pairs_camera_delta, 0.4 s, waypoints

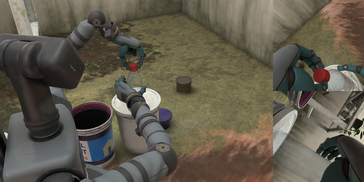R -10 -17 1169, 37 -43 82, -93 -12 36, 67, tips 15 6 125, 21 87 125, 4 88 126, -12 88 122, -27 87 110. L -14 -97 1127, 9 85 53, -95 23 -20, 25, tips 15 -28 124, 24 -68 125, 6 -67 125, -10 -43 56, -22 -42 51. Camera 927, -9 -85 -52

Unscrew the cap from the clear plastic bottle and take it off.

R: position x=+0 y=+0 z=+0 grip=+1 thumb thumb_x=+0 thumb_y=+0 thumb_z=+0 index index_x=+0 index_y=+0 index_z=+0 middle middle_x=+0 middle_y=+0 middle_z=+0 ring ring_x=+0 ring_y=+1 ring_z=+0 little little_x=-1 little_y=+3 little_z=-1 | L: position x=+0 y=-1 z=+1 rotation rx=-0.8 ry=-0.2 rz=+0.4 grip=-15 thumb thumb_x=+2 thumb_y=-10 thumb_z=-3 index index_x=-1 index_y=+5 index_z=-1 middle middle_x=+0 middle_y=+5 middle_z=-2 ring ring_x=+0 ring_y=+0 ring_z=+0 little little_x=+1 little_y=+1 little_z=+0
